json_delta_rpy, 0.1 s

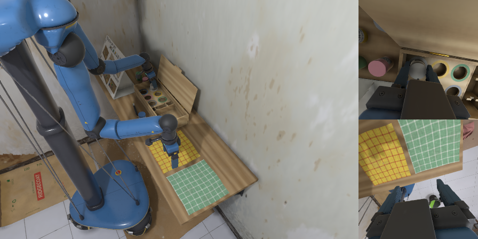R 336 -374 985, 0 0 -100, 0 -100 0, 94. L 488 340 867, 20 2 -98, 11 -99 0, 44. Base. Camera 117 -1011 1900, 27 65 -71, 92 -39 -1

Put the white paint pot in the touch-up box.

{"left": {"position": {"x": -0.4, "y": -0.4, "z": -0.6}, "grip": 0.57}}
